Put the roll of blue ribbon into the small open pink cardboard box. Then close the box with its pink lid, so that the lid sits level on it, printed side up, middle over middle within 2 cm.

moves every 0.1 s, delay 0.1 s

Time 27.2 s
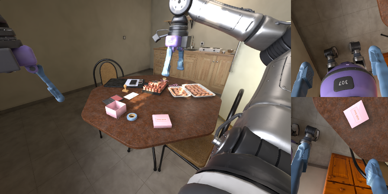C528 R529533365500600500568500574100e595506329 L435537305500600500568500574100e403512238

hold
R501501501
R502503504500502501500
R505507510500505502500
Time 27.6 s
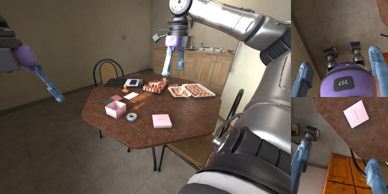C528 R529533365500600500568500573100e595507330 L435537305500600500568500574100e403512238

R508514518500508503500
R510520524500511504500
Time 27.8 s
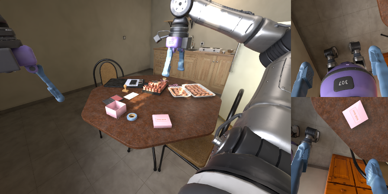C528 R530535368498600500571501570100e596511331 L435537305500600500568500574100e403512238

R511527528500513505500
R510535531500515506500
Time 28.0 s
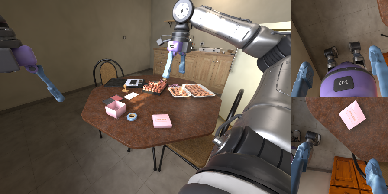C528 R533540374494600500577504563100e598517332 L435537305500600500568500574100e403512238

R507542534500516505500e503546514
R502549535499516504500e497548516
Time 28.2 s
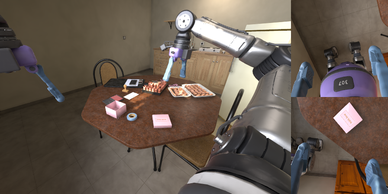C528 R535548381490599501584508554100e598527336 L435537305500600500568500574100e403512238

R495555533499516503500e492548518
R486559530499515501500e484549518
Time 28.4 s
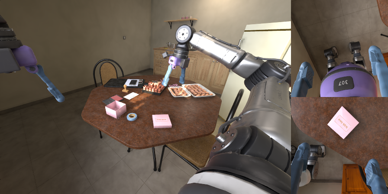C528 R535560388487599501590512543100e597538339 L435537305500600500568500574100e403512238

R475560527500513500500e476549519
R466559523500511499500e470545518
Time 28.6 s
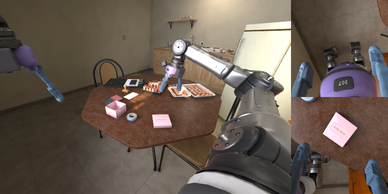C528 R531573395486599501594513533100e591549343 L435537305500600500568500574100e403512238

R458554518502509498500e465540517
R450548514504506498500e461533516
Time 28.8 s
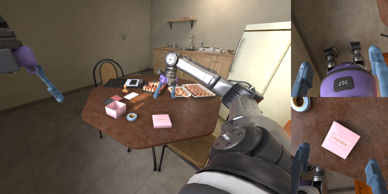C528 R523585399487599502596512525100e584558347 L435537305500600500568500574100e403512237

R446541509505504497500e458528514
R445533506506503497500e456523512
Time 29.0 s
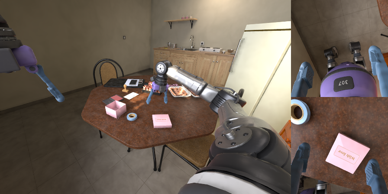C528 R512595402489599505597509522100e574564351 L435537305500600500568500574100e403512238

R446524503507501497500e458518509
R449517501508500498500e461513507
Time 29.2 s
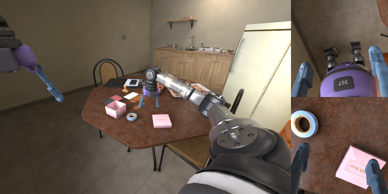C528 R500602403492599509598506521100e564568353 L435537305500600500568500574100e403512238

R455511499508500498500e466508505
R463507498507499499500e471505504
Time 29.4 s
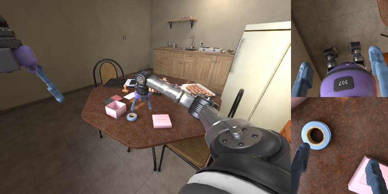C528 R489605403494599515598503521100e556570354 L435537305500600500568500574100e403512238

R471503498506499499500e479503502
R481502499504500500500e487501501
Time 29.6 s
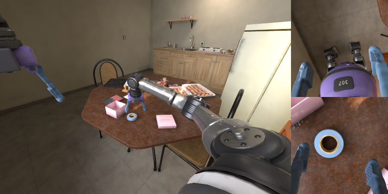C528 R481607403495598519598501522100e551571354 L435537305500600500568500574100e403512238

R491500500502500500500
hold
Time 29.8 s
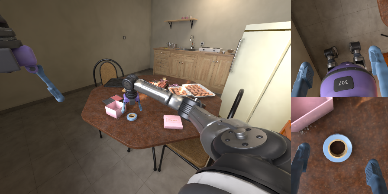C528 R478607403495598522598500522100e550571355 L435537305500600500568500574100e403512238

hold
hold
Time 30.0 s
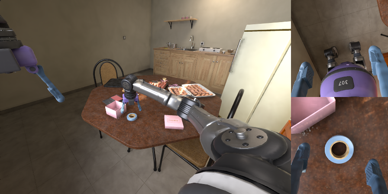C528 R478607403496597522598500522100e550571355 L435537305500600500568500574100e403512238

R500510501501499501493
R499519502501499501487
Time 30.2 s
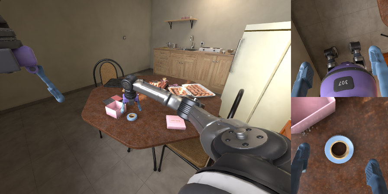C528 R478607403495597522598500522100e550572354 L435537305500600500568500574100e403512238

R499523502501500500500
R499521502501500500490
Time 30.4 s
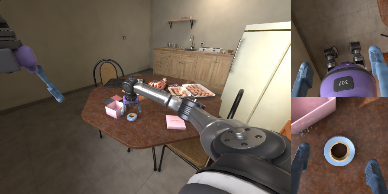C528 R477612403495597523597500522087e550573354 L435537305500600500568500574100e403512238

R500518500
R500514500
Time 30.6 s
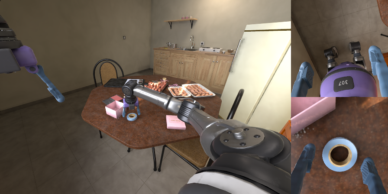C528 R477617403495597523597500522084e550575353 L435537305500600500568500574100e403512238

R500508500
R500502500
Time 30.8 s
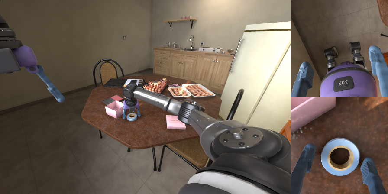C528 R477620403495597523597500523084e550575353 L435537305500600500568500574100e403512238

hold
R500499500500500500474
R500500500
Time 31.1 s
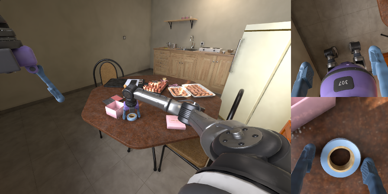C528 R477620403495597523597500523084e551575353 L435537305500600500568500574100e403512238

hold
hold
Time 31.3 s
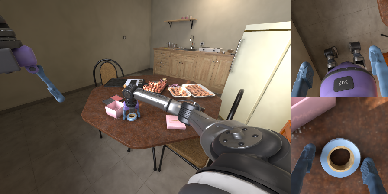C528 R477620403495597523597500523070e551575353 L435537305500600500568500574100e403512238

hold
hold
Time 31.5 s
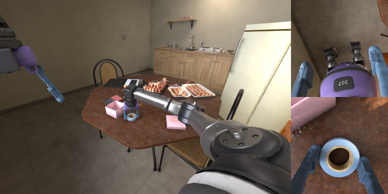C528 R477620403495597523597500523067e551575353 L435537305500600500568500574100e403512238

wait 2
R498486501
R495472503
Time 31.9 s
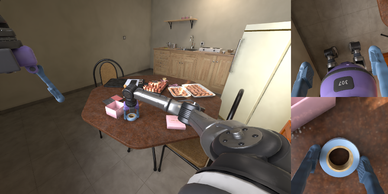C528 R477619403495597523597500523067e550575353 L435537305500600500568500574100e403512238

R486463507500500501500
R476461512
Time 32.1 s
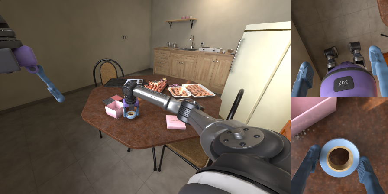C528 R476612404494597523597500523067e547572354 L435537305500600500568500574100e403512238

R466468518501500501500
R459479522
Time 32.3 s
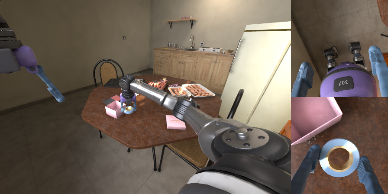C528 R469603408493597523597501523067e537569355 L435537305500600500568500574100e403512238

R457491522
R459499521501500501500
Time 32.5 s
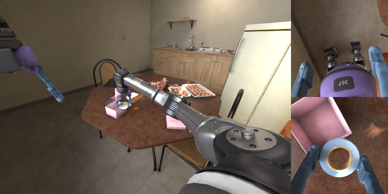C528 R460600412493597523597502523067e525564355 L435537305500600500568500574100e403512238

R468502517
R479502512
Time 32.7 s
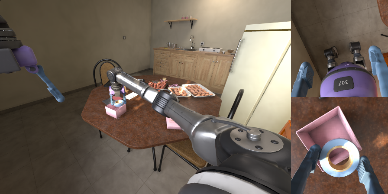C528 R452600416493597523597502523067e514560353 L435537305500600500568500574100e404512238

R490501506
R497501502
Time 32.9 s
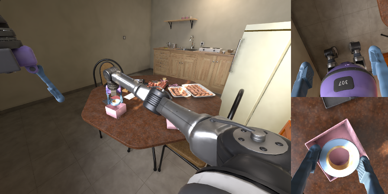C528 R448600418492597523597502523067e510558352 L435537305500600500568500574100e403512238

hold
hold
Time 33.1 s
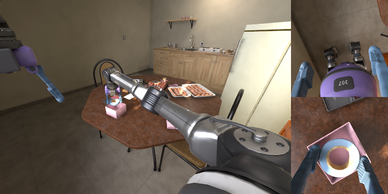C528 R448600419492597524597502523067e510558351 L435537305500600500568500574100e403512238

R500510501500501500500
R501521501
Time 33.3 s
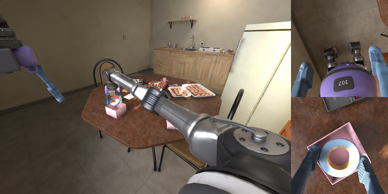C528 R448600419492597524597502523067e510558351 L435537305500600500568500574100e403512238

R500528500
R500529500
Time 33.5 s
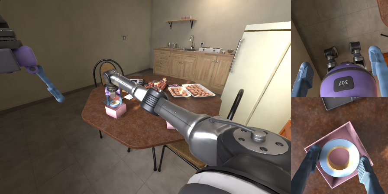C528 R448606419493597524598502522067e510561351 L435537305500600500568500574100e403512238

R500525500
R500520500
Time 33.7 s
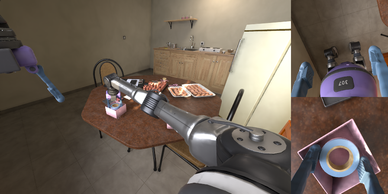C528 R448612419493597524598502522067e510563350 L435537305500600500568500574100e403512238

R500515500
R500512500500501500514
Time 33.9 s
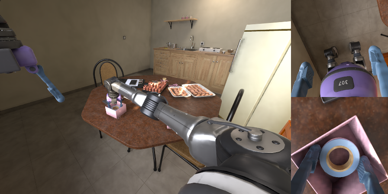C528 R448616419493597524598502522067e509565349 L435537305500600500568500574100e403512238

R500506500500501500507
hold
